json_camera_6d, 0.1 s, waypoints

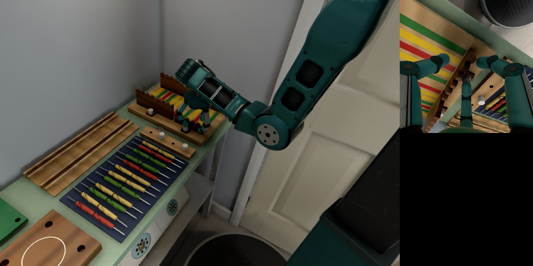R -10 -31 915, -9 71 70, -51 57 -65, 53, tips 0 -39 153, 24 14 153, -33 19 152. Base. Camera 653, 10 -73 -67
{"arm": {"position": [-0.010, -0.031, 0.915], "rotation": [0.857, 0.416, -0.304, -0.507, 0.571, -0.645], "gripper": 0.053, "thumb": [0.000, -0.039, 0.153], "index": [0.024, 0.014, 0.153], "middle": [-0.033, 0.019, 0.152]}, "base": [0.000, 0.000, 0.000]}

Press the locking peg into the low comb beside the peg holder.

{"arm": {"position": [-0.007, -0.043, 0.905], "rotation": [0.857, 0.405, -0.319, -0.510, 0.571, -0.643], "gripper": 0.056, "thumb": [0.000, -0.039, 0.152], "index": [0.024, 0.014, 0.153], "middle": [-0.036, 0.021, 0.154]}, "base": [0.000, 0.000, 0.000]}
